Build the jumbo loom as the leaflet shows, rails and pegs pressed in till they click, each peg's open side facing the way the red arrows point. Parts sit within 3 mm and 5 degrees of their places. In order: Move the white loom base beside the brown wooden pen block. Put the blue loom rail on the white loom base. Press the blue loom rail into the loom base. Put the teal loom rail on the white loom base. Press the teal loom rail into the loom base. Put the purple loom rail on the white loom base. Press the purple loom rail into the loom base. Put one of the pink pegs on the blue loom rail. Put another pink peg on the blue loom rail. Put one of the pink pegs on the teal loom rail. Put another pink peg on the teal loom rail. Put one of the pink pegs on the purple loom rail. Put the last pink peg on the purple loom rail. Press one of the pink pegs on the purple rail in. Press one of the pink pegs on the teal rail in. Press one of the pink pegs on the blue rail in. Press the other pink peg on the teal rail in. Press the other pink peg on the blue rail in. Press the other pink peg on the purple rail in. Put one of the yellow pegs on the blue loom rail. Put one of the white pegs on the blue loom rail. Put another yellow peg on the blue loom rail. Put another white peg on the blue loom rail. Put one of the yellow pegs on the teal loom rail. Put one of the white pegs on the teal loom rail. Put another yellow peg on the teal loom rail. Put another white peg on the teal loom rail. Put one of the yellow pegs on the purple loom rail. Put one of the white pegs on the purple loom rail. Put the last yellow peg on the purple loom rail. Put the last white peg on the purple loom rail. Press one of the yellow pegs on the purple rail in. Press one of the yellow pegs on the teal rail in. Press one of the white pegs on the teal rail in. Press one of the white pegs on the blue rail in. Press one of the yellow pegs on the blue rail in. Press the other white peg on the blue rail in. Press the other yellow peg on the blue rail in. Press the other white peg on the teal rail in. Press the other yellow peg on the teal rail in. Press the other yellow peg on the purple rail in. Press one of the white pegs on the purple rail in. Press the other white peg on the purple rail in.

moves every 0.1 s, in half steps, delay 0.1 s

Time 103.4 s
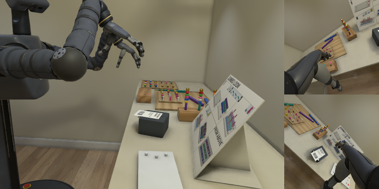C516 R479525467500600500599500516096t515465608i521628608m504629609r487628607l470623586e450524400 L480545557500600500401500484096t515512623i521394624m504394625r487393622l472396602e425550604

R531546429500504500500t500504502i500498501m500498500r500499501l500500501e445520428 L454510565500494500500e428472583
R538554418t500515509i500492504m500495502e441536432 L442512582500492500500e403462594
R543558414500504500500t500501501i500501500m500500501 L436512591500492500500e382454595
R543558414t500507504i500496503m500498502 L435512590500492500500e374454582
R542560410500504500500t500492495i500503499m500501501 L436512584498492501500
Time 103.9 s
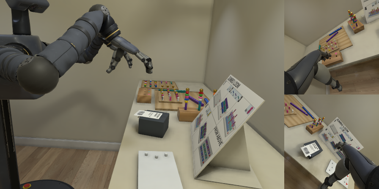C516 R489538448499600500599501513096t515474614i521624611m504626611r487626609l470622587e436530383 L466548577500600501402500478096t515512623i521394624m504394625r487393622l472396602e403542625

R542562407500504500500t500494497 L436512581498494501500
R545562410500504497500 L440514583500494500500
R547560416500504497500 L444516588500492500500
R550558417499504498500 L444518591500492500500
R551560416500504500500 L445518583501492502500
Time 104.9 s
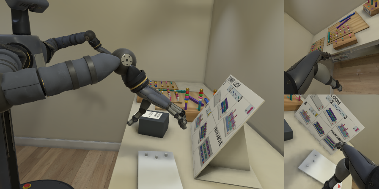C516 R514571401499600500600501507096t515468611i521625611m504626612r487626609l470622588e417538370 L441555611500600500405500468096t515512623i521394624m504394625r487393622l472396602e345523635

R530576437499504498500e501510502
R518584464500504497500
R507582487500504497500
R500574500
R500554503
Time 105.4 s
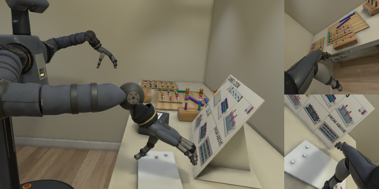C516 R519592390500600500600500503096t515468611i521625611m504626612r487626609l470622588e417542370 L441555611500600500405500468096t515512623i521394624m504394625r487393622l472396602e345524635

R500528503
hold
hold
hold
hold
R486506505500502500500
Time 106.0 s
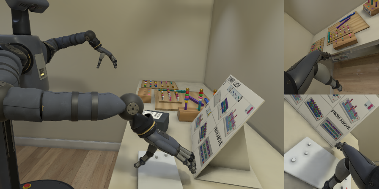C516 R519597390500600500600500503096t515468611i521625611m504626612r487626609l470622588e417544371 L441555611500600500405500468096t515512623i521394624m504394625r487393622l472396602e345524635

R474514509500506500500
R478526507
R490534503
R498526501
R500514500
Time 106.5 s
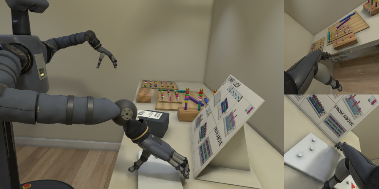C516 R515602391500600500600500501096t515468611i521625611m504626612r487626609l470622588e414544369 L441555611500600500405500468096t515512623i521394624m504394625r487393622l472396602e345524635

hold
hold
Rt500504503i500497503m500495504r500496503l501497504
Rt500510507i500489509m500488509r500488509l502490510
Rt500512508i500488509m500488509r500488509l501489510
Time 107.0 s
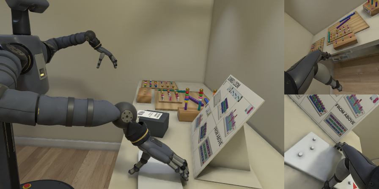C516 R515604391500600500600500501096t515470612i521623613m504623615r487624611l471619590e414544369 L441555611500600500405500468096t515512623i521394624m504394625r487393622l472396602e345524635

Ri500492505r500489507l500495505
Rt500503502m500499500r500499500l500495503
Rt500506502i500488504m500495500r500496501
Rt501522507i499480506m500490501r500494502
Rt502536508i499474507m500487502
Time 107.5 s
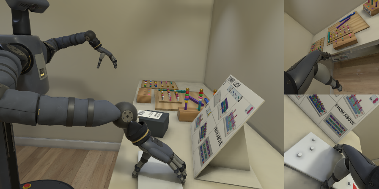C516 R516604391501600500600499501096t515478618i521615619m504615620r487615617l472607600e415544369 L441555611500600500405500468096t515512623i521394624m504394625r487393622l472396602e345524635

Rr500495502
Rt502541507i499472508m500484504l500497503
Rr500494502
hold
Rt501539507
Rt501534507i500474507m500486503r501495502
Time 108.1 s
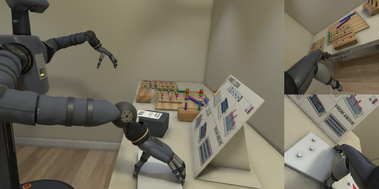C516 R516603391501600500600499501096t515479619i521614620m504613622r487613618l472603603e414544369 L441555611500600500405500468096t515512623i521394624m504394625r487393622l472396602e345524635

R497500500t501532507i500475507m501487503
R497496500t500530507i500476507r501496501
R497488500t500528506i499478506m500488502
R498476501t498526506i499480506m500490502
R501456502t498523506i500481506m500491502r500498501
R500436503t498522506i500482506
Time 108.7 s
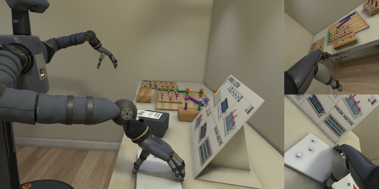C516 R515601391500600500600500501096t516478618i521613620m504613622r488613618l472603603e414543369 L442555611500600500405500468096t515512623i521394624m504394625r487393622l472396602e345524635

R500412503t497520505i500483505m500491501
R500398503t497518504i499484505m500492501
R498410504t497516504i499485505
R496434501
R497464500t497518505i500483506m501491502r500496501
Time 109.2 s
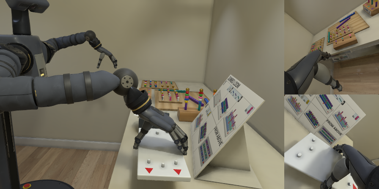C516 R515580392500600500600500501096t516479619i521614620m504613622r488614618l472603603e414539368 L441555611500600500405500468096t515512623i521394624m504394625r487393622l472396602e345524635

Rt497519505i500482506
hold
Rt498518505i500483506r500497501
R498496504t498516504i499484505
R497496522i499485505m500492501
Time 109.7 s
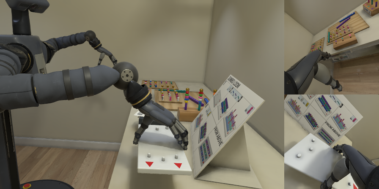C516 R515577392500600500600500501096t515479619i522614620m504613622r488614618l472603603e414539368 L441555611500600500405500468096t515512623i521394624m504394625r487393622l472396602e345524635

R496496548t498514504
R497498578i500485505e520504510
R494498598t498516504i500484505e529506515
R493496606e535508519
R494494608t498518505
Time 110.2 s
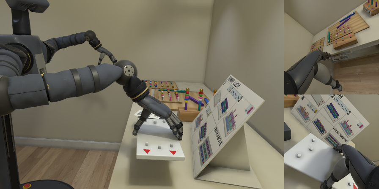C516 R514577409500600500600500501096t515479619i521614620m504613622r488614618l472603603e418540370 L441555611500600500405500468096t515512623i521394624m504394625r487393622l472396602e345524635

R495494609t498520505i499482506m500491502
R495496612t498522505m500490502r501496501
R492496612
R491496610t498521505
R490498608t497520505i500482506m501490502
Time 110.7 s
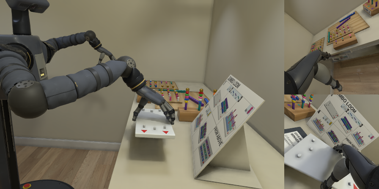C516 R512577439500600500600500500096t515479619i521614620m504614622r488614617l472603603e431544380 L441555611500600500405500468096t515512623i521394624m504394625r487393622l472396602e345524635

R490500608e557510557
R491500607
R491498607t498519505i499483506m500491502r500497501
R491496607500502500500t498518505
R491496607t498517504i499484505
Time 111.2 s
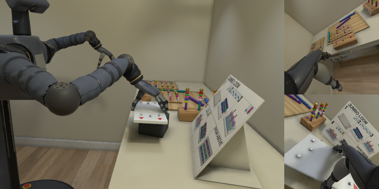C516 R509578468500600500600500500096t515479619i522614620m504614622r488614617l472603603e445548396 L441555611500600500405500468096t515512623i521394624m504394625r487393622l472396602e345524635

R491496610t498516504i499485505m500492501
R492498612t498514504i499486505e541498590
R492498612e536494593
R493496609t498515504i500485505e530494595
R491496610e524494597
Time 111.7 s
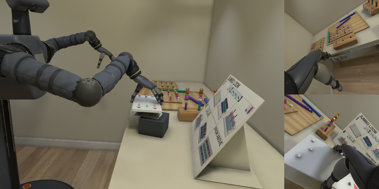C516 R507578498500600500600500499096t515479619i521614620m504614622r488614617l472603603e457549420 L441555611500600500405500468096t515512623i521394624m504394625r487393622l472396602e345524635

R490494608
R490490608
R490490606t499517504i499484505m501491502r500496502
R489502591
R492516572t499518505r500495502
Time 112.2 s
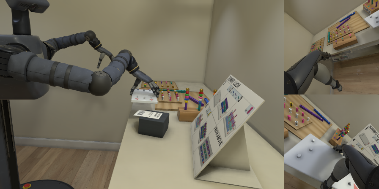C516 R504577526500600500600500500096t515479619i521614620m504614622r488614618l472603603e460548447 L441555611500600500405500468096t515512623i521394624m504394625r487393622l472396602e345524635

R497534542t498520505i499483506m500490502r500494502e494508538
R499548518t498521505i499482506e494518515 L499498498
R501554504e494524502
R500554503t498520505i500483506e494526505
R500546503t497519505m501491502e494522502
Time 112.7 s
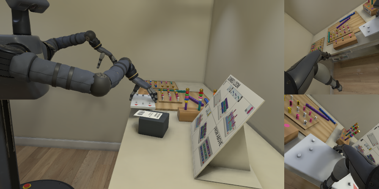C516 R504589535500600500600500499096t515479619i521614620m504613622r488614618l472603603e458551457 L441555611500600500405500468096t515512623i521394624m504394625r487393622l472396602e345524635

R497538502t497518504i500484505e494520502
R497518500500502500500t497517504i499485505m501492501r500495502e496510501
Rt497515504i499486505e498502501
Rt497514504
Rt497515504
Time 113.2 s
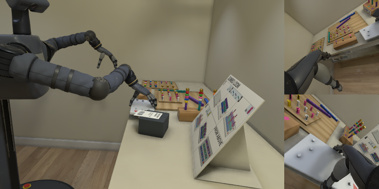C516 R504597535500600500600500499096t515479619i521614620m504614622r488614618l472603603e457555457 L441555611500600500405500468096t515512623i521394624m504394625r487393622l472396602e345523635

R500496500
hold
R498502501500502500500t497514503i500487504m500493501
R496512508500504500500
R496522508500506500500
R498526501t497518505i499483506m501490502r500493502
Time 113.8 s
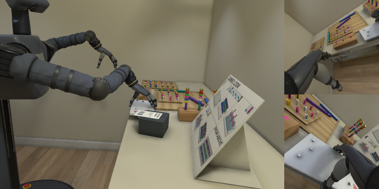C516 R503598536500600500600500497096t515480619i521614620m504614622r488614618l472603603e457556458 L441555611500600500405500468096t515512623i521394624m504394625r487393622l472396602e345523635

R502520496t497524505i499480506m501488502
R500510497t498526506i499479506r500492503
R500506497t500515505i500490504m500494501r500497501
R499504498t500501500i500501500m500501500r500501500
Rt500499499i500502499m500502499r500502499l500502499
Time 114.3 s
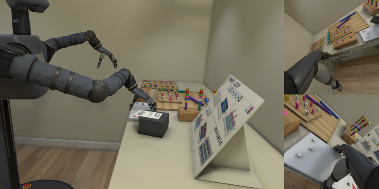C516 R504603536500600500600500496096t515479619i521614620m504613622r488613618l472603603e456558459 L441555611500600500405500468096t515512623i521394624m504394625r487393622l472396602e345523635

Rt498498498i500502498m500503498r500503498l500503498
Rt500497498i500503498m500504497r500504497l500504497
Rt502493495i500508493m500507494r500508494l500510492
Rt499492494m500507494r500507494
Rt499496497i500504496
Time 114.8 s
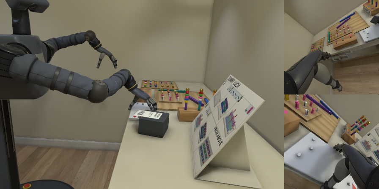C516 R504603536500600500600500495096t516474615i521620616m504619618r487620614l473607601e456559459 L441555611500600500405500468096t515512623i521394624m504394625r487393622l472396602e345523635

Rm500502499l498509492
Rt500501501i500499501
R500486500
R498462501
R501442502
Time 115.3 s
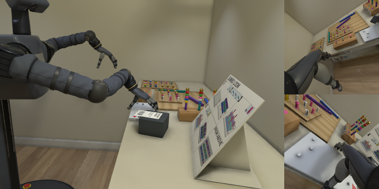C516 R504602536500600500600500495096t515470613i521623613m504624614r487624610l471618591e456558459 L441555611500600500405500468096t515512623i521394624m504394625r487393622l472396602e345523635

R502436503e511464501
R501452502
R502476499
R502494499
hold
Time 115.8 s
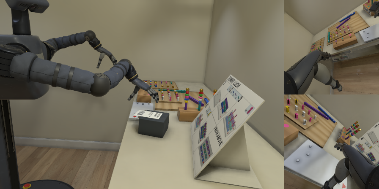C516 R504590537500600500600500495096t515470613i521623613m504624614r487624610l471618591e458552460 L441555611500600500405500468096t515512623i521394624m504394625r487393622l472396602e345524635

hold
R498476501 L499496486500494500500
R497448500 L499490468500486500500
R496428495 L497482447498478501500
R493424485 L497476430498470501500
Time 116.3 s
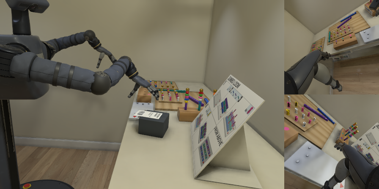C516 R504586537500600500600500495096t515470613i521623613m504624614r487624610l471618591e458549460 L441554609500600500406500465096t515512623i521394624m504394625r487393622l472396602e348525635

R487440457 L501474419501466502500
R482464431500498500500e512488430 L502474418501468502500e656540484
R483482425e510484422 L504478429501474502500e612486482
R483486432e507478430 L502482446501480502500e563442487
R482486441e502486440 L496486458500482500500e536424488
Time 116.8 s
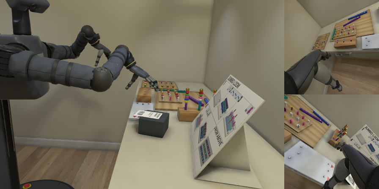C516 R501571524501600500600499496096t515470613i521623613m504624614r487624610l471618591e461544448 L442548589500600500421500439096t515512623i521394624m504394625r487393622l472396602e380533635

R482486441e498496438 L496488462500482500500e531428489
R478488421e492502423 L500488464500484500500e533434480
R473488399e486504405 L502490466500486500500e528442481
R471486389e478502399 L500492477e516466488
R469484390e471498399
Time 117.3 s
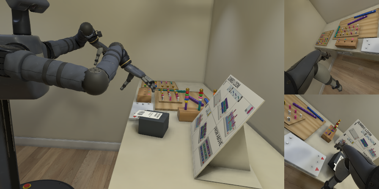C516 R495568504501600500600499496096t515470613i521623613m504624614r487624610l471618591e460542428 L442545579500600500431500427096t515512623i521394624m504394625r487393622l472396602e389515631

R470484392
R472484391498498501500
R469484387
R468484389
R469486390
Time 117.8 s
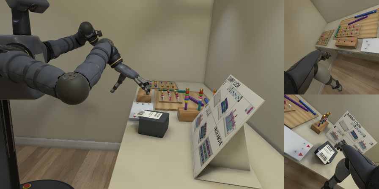C516 R488564474501600500600499497096t515470613i521623613m504624614r487624610l471618591e449542399 L442544578500600500432500427096t515512623i521394624m504394625r487393622l472396602e390514630

R473488392
R473486392e405476409
R471484393e397466418
R469482393e390474428
R468482396501498502500
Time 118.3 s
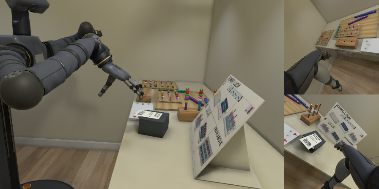C516 R480560445500600500600500497096t515470613i521623613m504624614r487624610l471618591e426537374 L442544578500600500432500427096t515512623i521394624m504394625r487393622l472396602e390514630

R469482393
R473480395
R478484411
R483490435
R492496466
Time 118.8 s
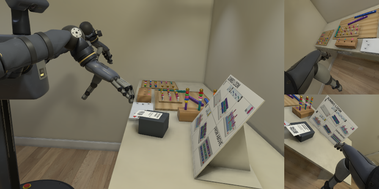C516 R473555418500600501600500498096t515470613i521623613m504624614r487624610l471618591e394527362 L441544578500600500432500427096t515512623i521394624m504394625r487393622l472396602e390514630

hold
hold
hold
hold
B500500497
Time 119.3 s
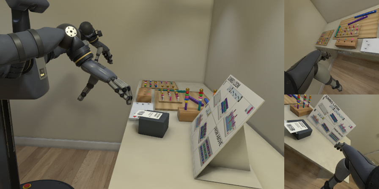C516 R472555414500600500600500498096t515470613i521623613m504624614r487624610l471618591e389525361 L442544578500600500432500427096t515512623i521394624m504394625r487393622l472396602e390514630

B500500492
B500500486
B500500480
B500500475
R499500498 L502500499 B500500470
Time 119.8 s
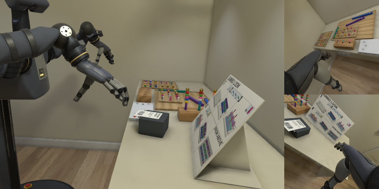C516 R469554409500600500600500494096t515470613i521623613m504624614r487624610l471618591e384525360 L444544575500600500429500430096t515512623i521394624m504394625r487393622l472396602e395514629

B500500465
R499500498 B500500459
L499500498 B500500455
B500500450
B500500446
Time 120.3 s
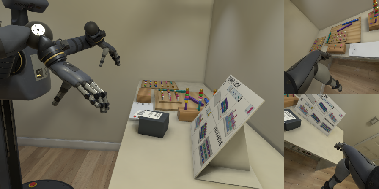C516 R456554394500600500598500481096t515470613i521623613m504624614r487624610l471618591e364524357 L455544561500600500420500440096t515512623i521394624m504394625r487393622l472396602e413514622

B500500441
R499500498 B500500438
B500500434
B500500430
B500500427
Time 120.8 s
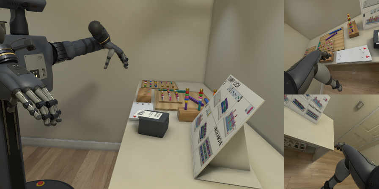C516 R430555374500600500591500459096t515470613i521623613m504624614r487624610l471618591e333524358 L467544537500600500409500459096t515512623i521394624m504394625r487393622l472396602e439514606

L502500499 B500500424
B500500422
B500500419
R498498501 B500500418
B500500416
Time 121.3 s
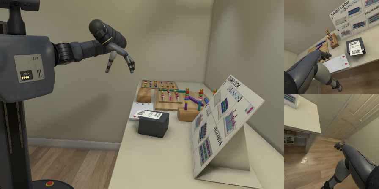C516 R393555357500600501576500435096t515470613i521623613m504624614r487624610l471618591e295524370 L474544503500600500401500487096t515512623i521394624m504394625r487393622l472396602e467514577

B500500414
B500500413
B500500413
B500500413
B500500412
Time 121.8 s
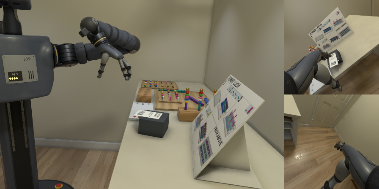C516 R347554352500600501552500414096t515470613i521623613m504624614r487624610l471618591e258524395 L470544465500600500402500519096t515512623i521394624m504394625r487393622l472396602e487514537

B500500413
B500500414
R500500500498500501500 L498500501 B500500415
B500500416
B500500419
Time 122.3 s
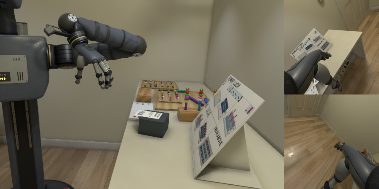C516 R301554361500600500522500402096t515470613i521623613m504624614r487624610l471618591e231524430 L454544429500600500413500549096t515512623i521394624m504394625r487393622l472396602e493514492

B500500421
B500500423
B500500426
B500500430
B500500433
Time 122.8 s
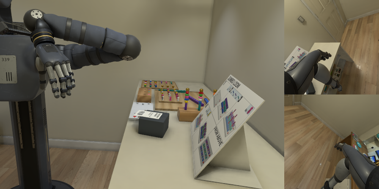C516 R265554382500600500493500400096t515470613i521623613m504624614r487624610l471618591e217524469 L430544403500600500431500572096t515512623i521394624m504394625r487393622l472396602e486514452

B500500437
B500500441
B500500445
B500500449
R502500499 B500500454
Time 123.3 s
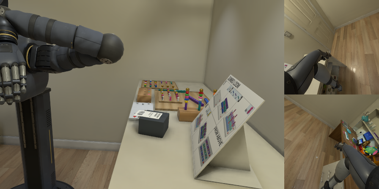C516 R241554406500600500470500405096t515470613i521623613m504624614r487624610l471618591e215524501 L407544388500600500449500586096t515512623i521394624m504394625r487393622l472396602e472514422

L503500500 B500500459
B500500464
B500500469
B500500474
B500500479
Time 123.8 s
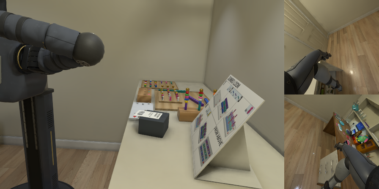C516 R229554424500600500456500410096t515470613i521623613m504624614r487624610l471618591e217524521 L391544381500600500463500593096t515512623i521394624m504394625r487393622l472396602e460514406

R502500499 B500500485
L503500500 B500500491
B500500496
B496500499
B489500500
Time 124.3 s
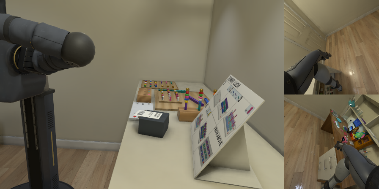C516 R225554430500600500451500413096t515470613i521623613m504624614r487624610l471618591e218524528 L385544379500600500468500595096t515512623i521394624m504394625r487393622l472396602e456514401

R501498502 B481500501
L502496506500500500500 B472500500
B464500500
B457500500
B450500500
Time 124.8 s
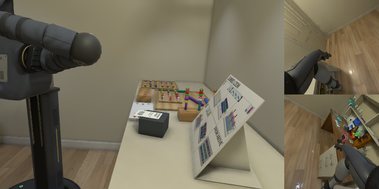C516 R229555440500600500451500413096t515470613i521623613m504624614r487624610l471618591e222525539 L389544390500600500468500595096t515512623i521394624m504394625r487393622l472396602e459514412

B444500500
B440500500
B436499500
B432499500
B429500499
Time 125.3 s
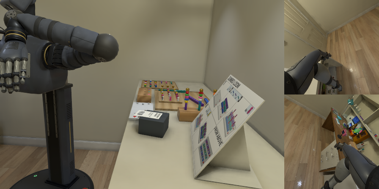C516 R239554469500600500452500412096t515470613i521623613m504624614r487624610l471618591e232525567 L399544419500600500467500595096t515512623i521394624m504394625r487393622l472396602e469514441

B428500498
B429500499
B430500500
B432500500
B435500500
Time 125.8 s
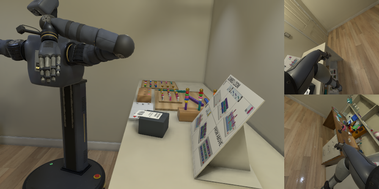C516 R251554506500600500451500413096t515470613i521623613m504624614r487624610l471618591e244525604 L411544456500600500468500595096t515512623i521394624m504394625r487393622l472396602e481514477

B439500500
B443500500
B449500500
B456500500
B463500500
